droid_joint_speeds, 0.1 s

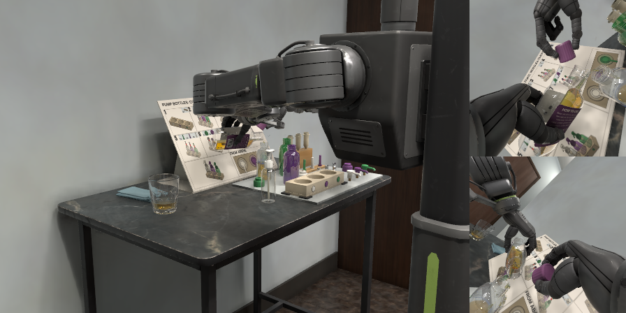R joints 64 45 -59 59 142 -52 -79, 666 -222 189, 32 56 -77, 38 66 64, 27, tips 14 20 104, 20 59 105, 6 60 105, -8 36 47, -18 35 43. L joints 82 1 -97 72 15 -63 69, 666 -97 155, 54 15 -83, -81 37 -46, 38, tips 15 -11 105, 18 -63 106, 3 -61 106, -11 -59 102, -23 -56 92. Torso joints 651. Base. Camera -483 828 397, 76 -62 -20, -63 -78 -1

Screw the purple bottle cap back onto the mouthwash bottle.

[0.00, 0.00, 0.00, 0.00, 0.00, 0.00, 0.00, 0.86, 0.000, 0.000, 0.000, 0.000, 0.000, 0.000, 0.000, 0.000, 0.000, 0.000, 0.000, 0.000, 0.000, 0.000, 0.000, 0.00, 0.00, 0.00, 0.00, 0.00, 0.00, 0.00, 0.71, 0.000, 0.000, 0.000, 0.000, 0.000, 0.000, 0.000, 0.000, 0.000, 0.000, 0.000, 0.000, 0.000, 0.000, 0.000, 0.000, 0.000, 0.000, 0.00]
